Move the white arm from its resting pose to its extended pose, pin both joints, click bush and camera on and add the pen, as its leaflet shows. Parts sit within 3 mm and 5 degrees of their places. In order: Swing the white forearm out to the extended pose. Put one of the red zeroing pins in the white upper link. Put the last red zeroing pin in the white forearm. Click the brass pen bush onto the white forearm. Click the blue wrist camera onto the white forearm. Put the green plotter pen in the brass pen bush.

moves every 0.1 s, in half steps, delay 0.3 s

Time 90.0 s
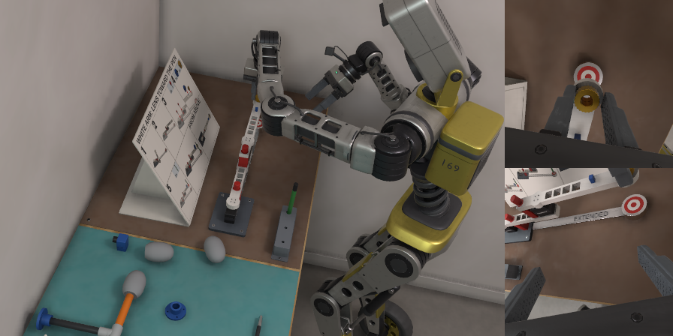C542 R573803654433569474492529596108e654820683 L537813669501599510598500482031e543766591

hold
L500498500
L498488498
L498474500
L498464500
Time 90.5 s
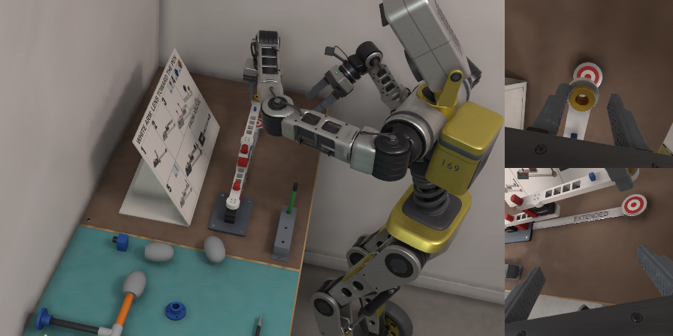C542 R573803654433569474492529596108e654820683 L537813669502599511598500482046e543766591

L500462500
L500464500
L499468494
L494480464500492500500
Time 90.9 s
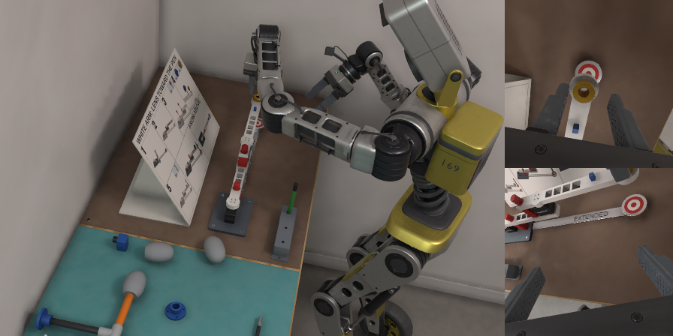C542 R573803654433569474492529596108e654820683 L537807669502599511598500482046e543763592

L488490431500482502503
L484494414502478500500e460502414
L484496414502478500500
L484500416500480500500
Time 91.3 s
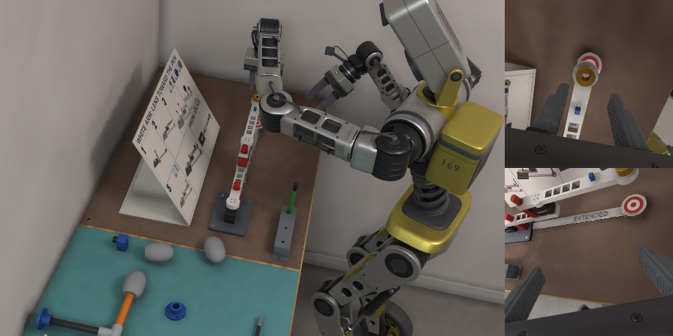C542 R573803654433569474492529595108e654820683 L536802663501599511599500487046e541761589

L484502416500480498500
L484500416500478498500
L482498414500478500503
L482498414500478500500
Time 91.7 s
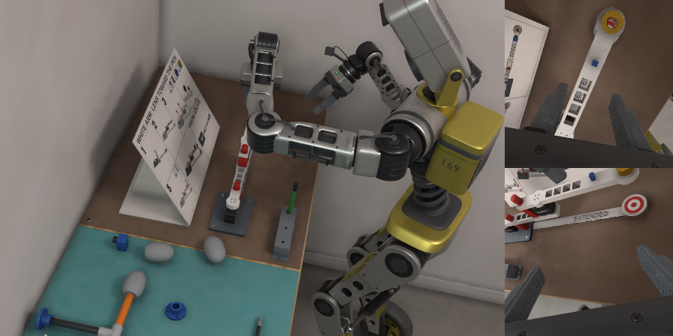C542 R573803654433569474492529595108e654820683 L533801645499599512600501502049e534762570

L482498416502478500500
L484500416502480500500
L484498418500480500500
L484496416500478500500
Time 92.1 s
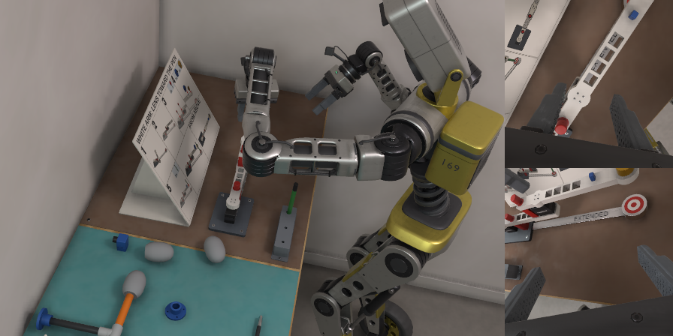C542 R573803654433569474492529595108e654820683 L529800626496599513598501519052e532764551

L484498416500478500503
L486498414500480500500e529490416
L486498414500480500500
L488498415502478500500
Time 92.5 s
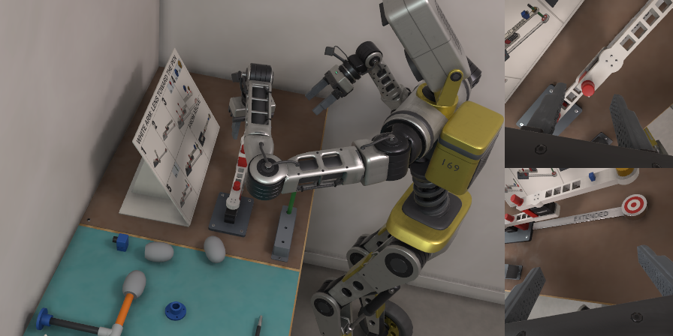C542 R573803654433569474492529595108e654820683 L525800608494599514594501535053e534764533

L488498415502478498503
L486496414500480500500
L484498416500480500500
L482498418502478500500
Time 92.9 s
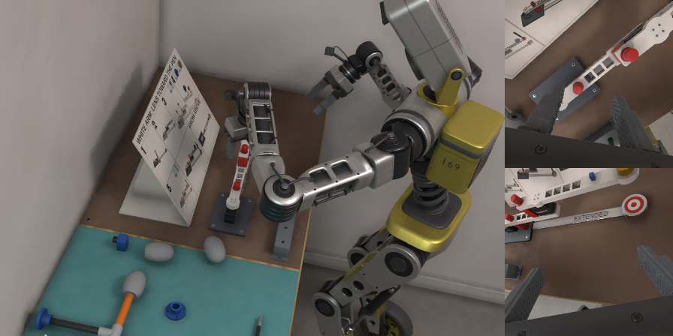C542 R573803654433569474492529595108e655819683 L522800589491599514587501550058e541762515

L479498419502478500500
L475498421500480500500
L471498424500478500503
L466502427502476502500e537494472
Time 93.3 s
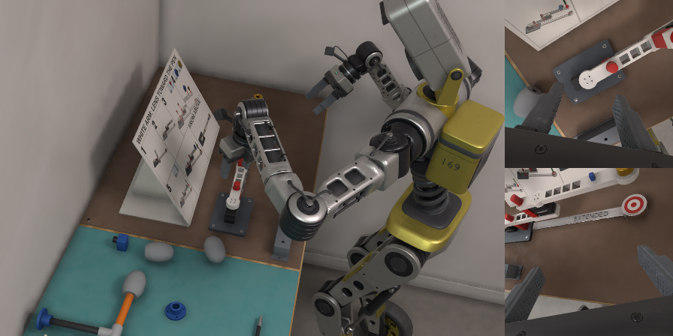C542 R573803654433569474492529595108e655819683 L518799570489598513578500563058e552759500

L459504430502472502500e528498478
L451504433501472504500e519498485
L446502438501472504500
L447504442501472504500
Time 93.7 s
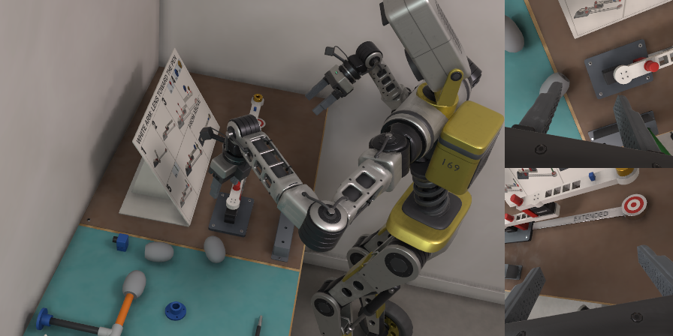C542 R573803654433569474492528596108e655820683 L511799554486598512565500576061e562756492

L448506446501470504500
L447508454503470505500
L444512462503474505500
L442516474501480504500
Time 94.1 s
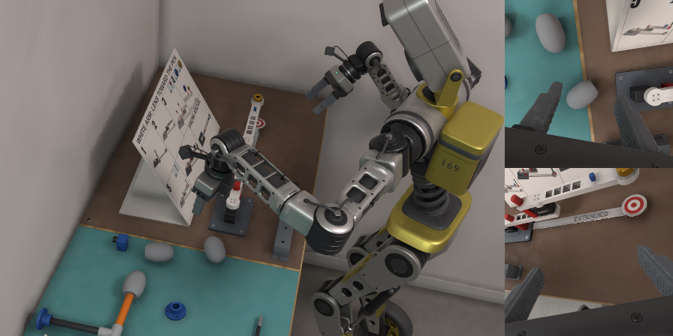C542 R573803654433569474492529596108e654820683 L500800541481598510548500588061e565756490

L442520486500488502500
L440524498500492502500
L438526506499492504500
L439528510499492504500
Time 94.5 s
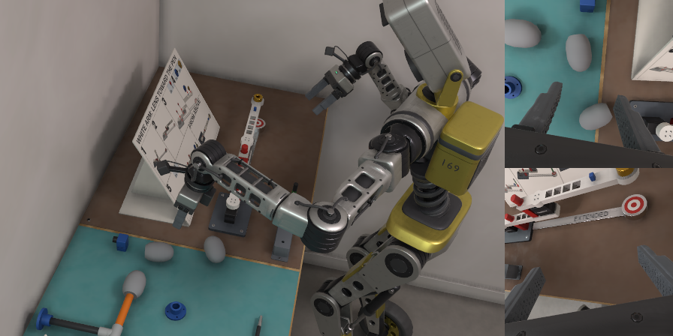C542 R573803654433569474492529596108e654820683 L487803533477597508531499595061e562757492

L441528512500492502500
L441526512500492502500
L441526512499492504500e460508546
L447526511499492504500
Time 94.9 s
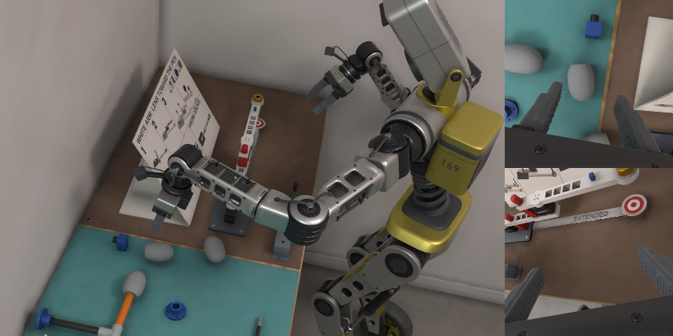C542 R573803654433569474492529596108e654820683 L474809535475597507526500597061e554761499

L453522512502492502500
L460524509
L466524506500498502500
L473522503
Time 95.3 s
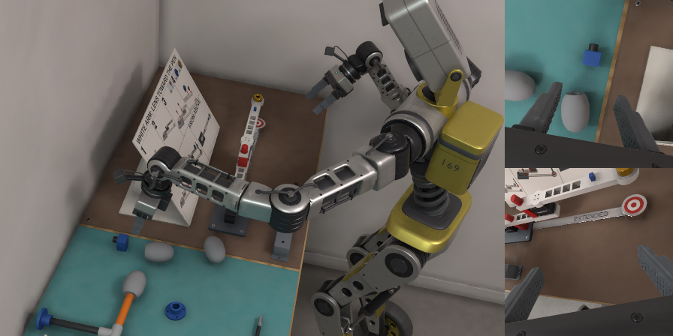C542 R573803654433569474492528596108e654820683 L462815537474596505520500598061e545763509

L477522504
L481522505
L481522505
L483520503
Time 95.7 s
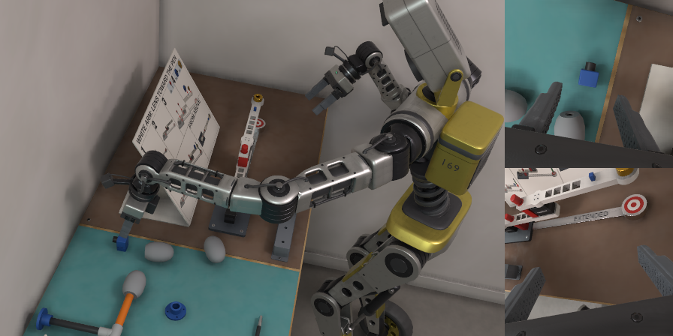C542 R573803654433569474492529596108e654820683 L455820539473596505518500598061e540766518

L485518504
L491512503
hold
hold
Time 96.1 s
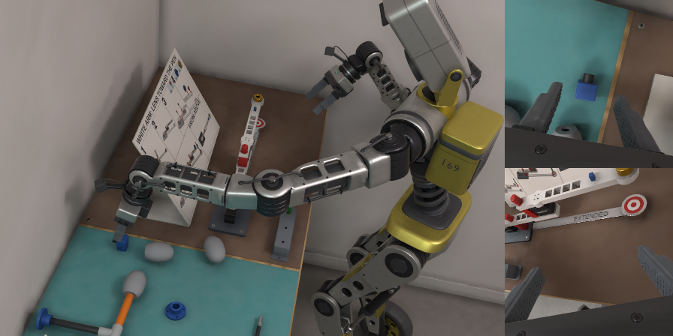C542 R573803654433569474492529596108e654820683 L451824539473596505518500598061e537768524

hold
L500508500500500500495
L500516498500498498491
L502518498
L502518498500498498496
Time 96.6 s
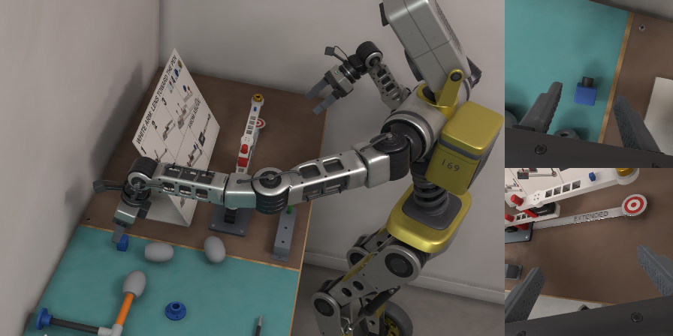C542 R573803654433569474492529596108e654820683 L450825540473596505518500598061e537768526

L503518496498496500500
L502518498
L502518498
L502518500500500498496
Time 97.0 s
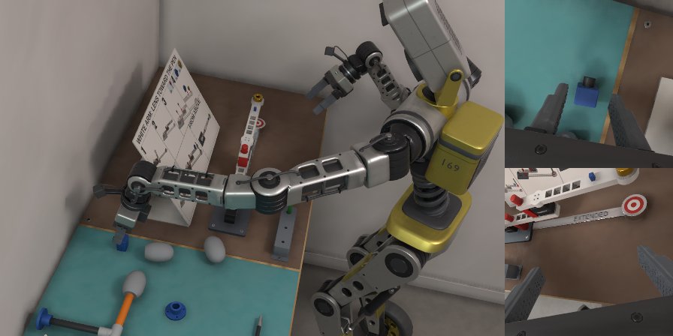C542 R573803654433569474492529596108e654820683 L451829539474596505517499599048e536770528

L500520502
L500522502
L500520498
L500516498
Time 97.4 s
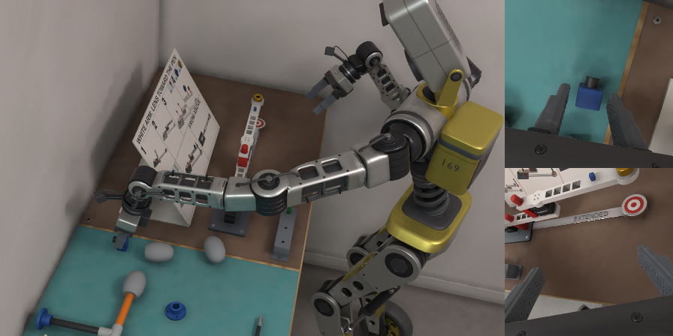C542 R573803654433569474492529596108e654820683 L451833539474597504515500599044e537771528

L500510500
L500504502500500500497
L500500500500500500497
L500498500500500500495
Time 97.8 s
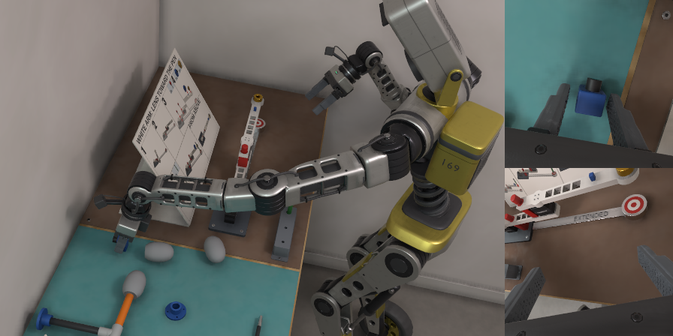C542 R573803654433569474492529596108e654820683 L451837539475597504515500599044e536773530

hold
hold
L500500500500500500494
hold
